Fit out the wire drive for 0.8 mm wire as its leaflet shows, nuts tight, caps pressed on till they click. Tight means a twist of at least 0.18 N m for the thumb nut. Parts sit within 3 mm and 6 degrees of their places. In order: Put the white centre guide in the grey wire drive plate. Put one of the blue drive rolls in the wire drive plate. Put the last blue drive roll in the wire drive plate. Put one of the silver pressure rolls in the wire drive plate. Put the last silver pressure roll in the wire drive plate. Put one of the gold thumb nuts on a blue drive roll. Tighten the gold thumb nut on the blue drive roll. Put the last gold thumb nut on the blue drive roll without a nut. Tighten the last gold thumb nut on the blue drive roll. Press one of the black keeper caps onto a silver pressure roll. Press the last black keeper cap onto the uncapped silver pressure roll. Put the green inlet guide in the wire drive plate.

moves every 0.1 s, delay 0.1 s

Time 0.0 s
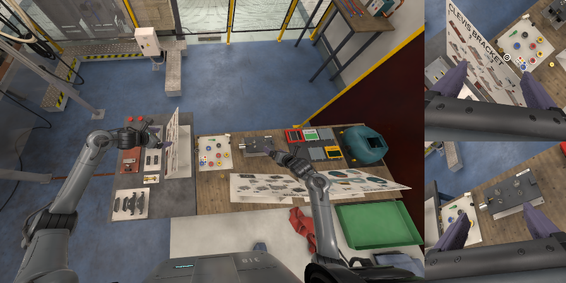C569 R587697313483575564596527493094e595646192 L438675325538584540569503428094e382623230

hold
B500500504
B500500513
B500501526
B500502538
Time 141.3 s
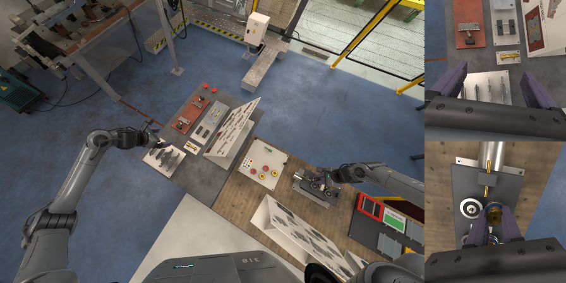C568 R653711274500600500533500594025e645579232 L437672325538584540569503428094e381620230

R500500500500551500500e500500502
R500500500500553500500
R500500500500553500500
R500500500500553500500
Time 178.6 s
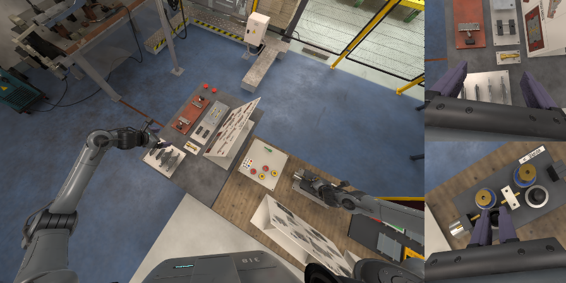C568 R649711267535589529562500422028e647577224 L437672325538584540569503428094e382620230

hold
hold
hold
hold
R499490499
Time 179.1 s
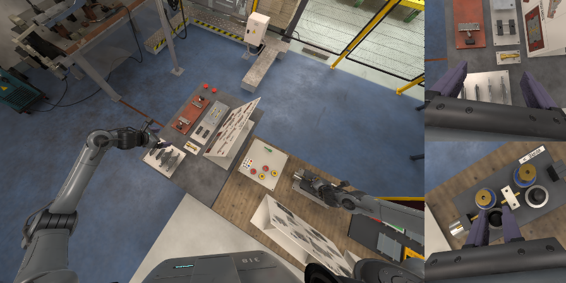C568 R649711267535589529562500422026e647577224 L437672325538584540569503428094e382620230

R497480500500501501504
R491475509501506504500
R484474520501512507500
R478480527501514508500
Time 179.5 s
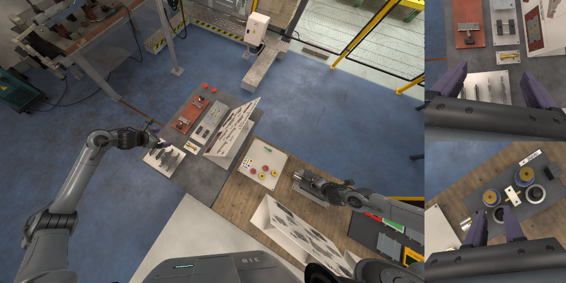C568 R644700271533591526555504416030e648571221 L437672325538584540569503428094e382620230

R476488530501515508500
R475495531501515508500
R476498530501515508500
R477500529500516508500
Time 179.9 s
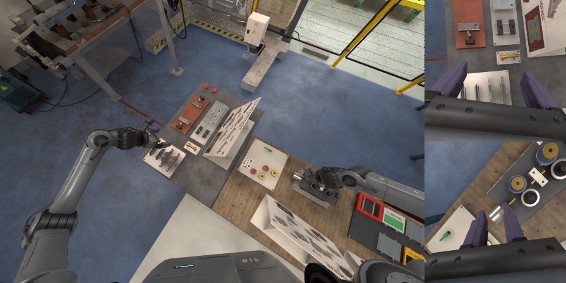C568 R634697284527594521533512406030e647575227 L437672325538584540569503428094e382620230

R477502528500516508500e493513526
R478504527500515508500
R479504527499515507500
R479506525499516507500
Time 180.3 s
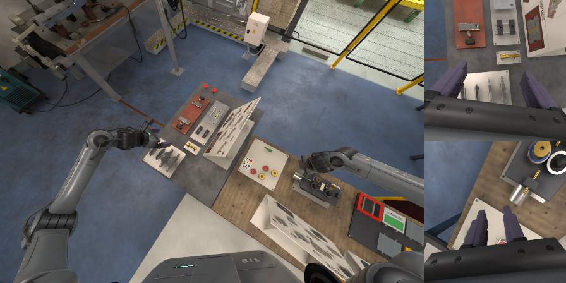C568 R624698296519597515508514401030e643581239 L437672325538584540569503428094e382620230

R478507526499516507500
R479509525499516507500
R478510526499516506500
R479513526498516506500
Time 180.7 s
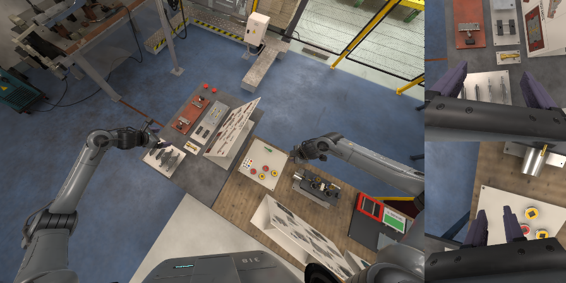C568 R614702307512599510482512402030e636588250 L437672325538584540569503428094e382620230

R478515526498516506500
R479518525498516506500
R479523524497516505500
R482529522497515505500
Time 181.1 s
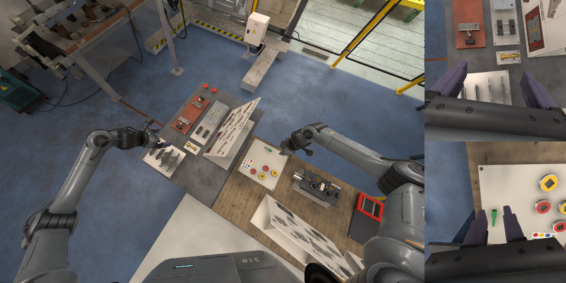C568 R605711319505600503457505410030e625597262 L437672325538584540569503428094e382620230

R485533517497514504500
R492530509498510503500
R497523504500505501500
R501512500500502500500
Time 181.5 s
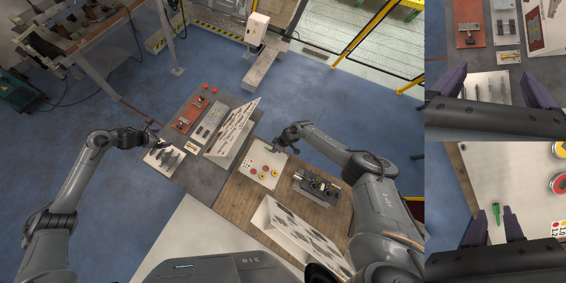C568 R600723324500600500443500418030e613607268 L437672325538584540569503428094e382620230

hold
R501500501
hold
hold
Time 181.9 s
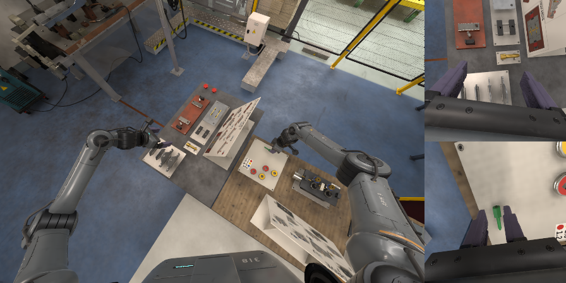C568 R601724324500600499443500418030e612607268 L437672325538584540569503428094e382620230

R499506499500501500500
R499511498500502500500
R499514498
R500513500
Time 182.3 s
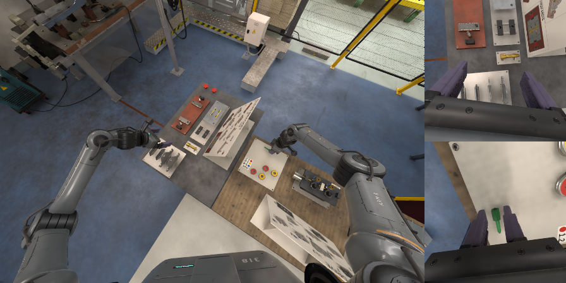C568 R600729323500600499442499419030e609610269 L437672325538584540569503428094e382620230

R500509501
R500506500
hold
R500501500
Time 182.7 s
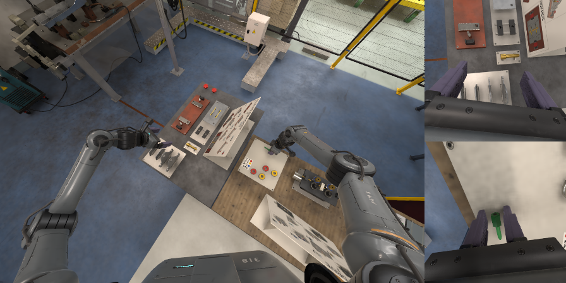C568 R600732323500600499442500419030e607612269 L437672325538584540569503428094e382620230

R500500501500500500470
R500500500
hold
hold
